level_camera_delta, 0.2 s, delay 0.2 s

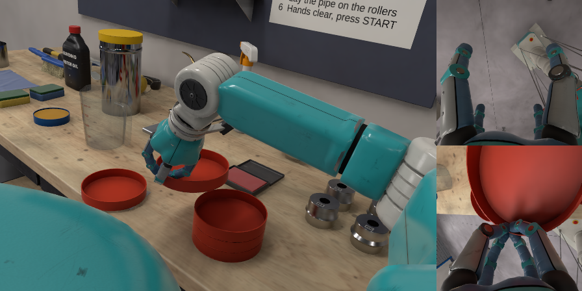R -63 316 547, -30 87 39, -18 35 -92, 1, tips 0 -6 122, 8 0 122, 0 8 122, -8 0 121. L -327 196 334, 0 100 0, 100 0 9, 126, tips 0 73 123, 73 0 123, 0 -73 123, -73 0 123. Camera 1348, 5 42 90, 99 -11 0

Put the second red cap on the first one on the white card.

R408502540500480500499t500519486i473500478m500473478r527500480 L500499500
